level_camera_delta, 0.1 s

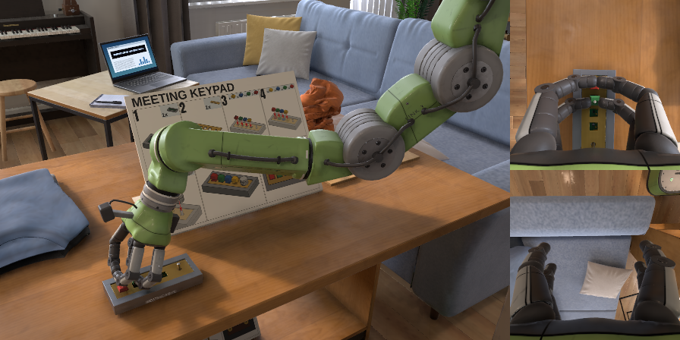R 937 366 1471, 0 100 0, -85 0 -53, 126, tips 18 -74 147, 18 74 147, -18 74 147, -18 -74 147. L -218 537 630, -40 89 -22, -51 -2 86, 0, tips 18 7 130, 18 -4 130, -18 -13 131, -18 13 131. Base. Camera 574, 0 46 89, 100 -1 0

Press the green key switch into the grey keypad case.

R500500500500500500500 L500501500t500494496i500509494m500511494r500489494 B500500500
